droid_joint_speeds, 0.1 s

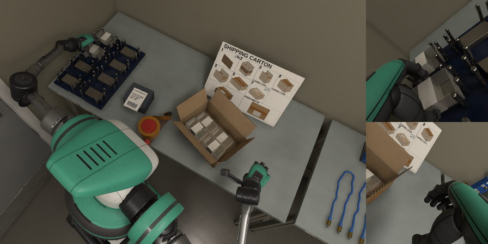R joints 84 102 -59 134 -98 61 -148, 431 -333 1059, 14 1 -99, 99 8 14, 62, tips 15 8 125, 21 86 125, 4 86 126, -13 86 122, -27 88 109. L joints 73 100 -88 76 123 -23 -29, 438 697 878, 20 5 -98, -95 -25 -20, 51, tips 15 -13 124, 24 -79 125, 7 -79 125, -10 -41 59, -21 -40 53. Torso joints 231. Base. Camera -2 -267 2122, 35 24 -91, 69 -72 8

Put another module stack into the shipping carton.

[0.00, 0.00, 0.00, 0.00, 0.00, 0.00, 0.00, 0.35, 0.000, 0.000, 0.000, 0.000, 0.000, 0.000, 0.000, 0.000, 0.000, 0.000, 0.000, 0.000, 0.000, 0.000, 0.000, -0.03, 0.11, 0.27, 0.11, -0.29, -0.21, 0.27, 0.62, 0.000, 0.000, 0.000, 0.000, 0.000, 0.000, 0.000, 0.000, 0.000, 0.001, -0.008, -0.012, 0.000, 0.000, 0.000, 0.000, 0.000, 0.000, 0.00]
